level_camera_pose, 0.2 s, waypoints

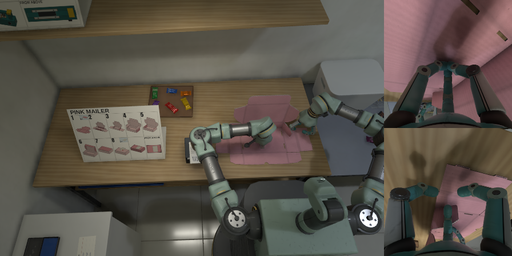R 512 1168 661, -14 99 1, -27 -3 -96, 40, tips 0 -28 133, 24 14 133, -25 14 132. L 308 1175 595, 14 97 20, -87 2 50, 0, tips 0 5 145, 4 -4 145, -5 -3 147. Base. Camera 1192, -3 86 50, 100 4 0
R628792415486599501473497404040t500500500i500500500m500500500 L577794399514597520413502550000t500500500i500500500m500500500 B500500500

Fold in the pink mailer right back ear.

R623792409487599499446492416041t500500501i500499500m500501500 L577798398514597518413503550045t500471479i467521467m536521463
